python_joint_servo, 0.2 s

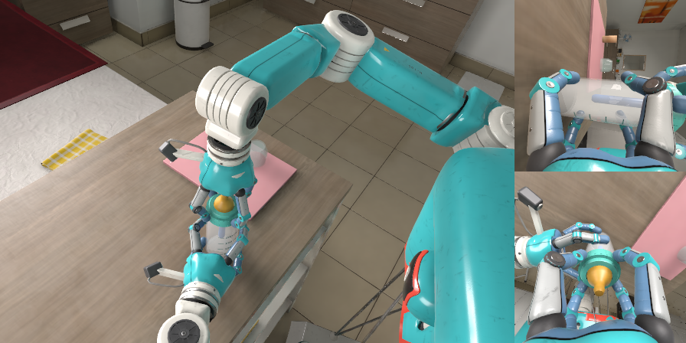R joints 109 33 -72 86 104 -94 -159, 470 -26 132, 0 0 -100, -56 -83 0, 52, tips 0 -33 123, 32 0 123, 0 32 123, -34 0 123. L joints 71 51 -76 108 -16 9 -47, 468 -23 52, 14 -97 -19, 71 -3 70, 76, tips 0 46 123, 45 0 123, 0 -43 123, -43 0 122. Torso joints 252. Base. Camera 354 313 611, 14 -67 -73, -94 -32 12
right.servo_j([1.897, 0.576, -1.265, 1.493, 1.811, -1.647, -2.784])
right.gripper.move(0.052)
right.move_thumb(0.000, -0.033, 0.123)
right.move_index(0.032, 0.000, 0.123)
right.move_middle(0.000, 0.032, 0.123)
right.move_ring(-0.034, 0.000, 0.123)
left.servo_j([1.243, 0.883, -1.326, 1.878, -0.285, 0.154, -0.826])
left.gripper.move(0.076)
left.move_thumb(0.000, 0.046, 0.123)
left.move_index(0.045, 0.000, 0.123)
left.move_middle(0.000, -0.043, 0.123)
left.move_ring(-0.043, 0.000, 0.122)
torso.move(0.252)
base.move(0.000, 0.000, 0.000)

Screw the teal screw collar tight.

right.servo_j([1.898, 0.580, -1.264, 1.503, 1.809, -1.641, -2.743])
right.gripper.move(0.037)
right.move_thumb(0.000, -0.022, 0.120)
right.move_index(0.018, 0.000, 0.120)
right.move_middle(0.000, 0.019, 0.119)
right.move_ring(-0.019, 0.000, 0.119)
left.servo_j([1.238, 0.882, -1.322, 1.877, -0.285, 0.156, -0.828])
left.gripper.move(0.061)
left.move_thumb(0.001, 0.031, 0.121)
left.move_index(0.011, -0.009, 0.113)
left.move_middle(0.010, -0.009, 0.112)
left.move_ring(-0.020, -0.009, 0.116)
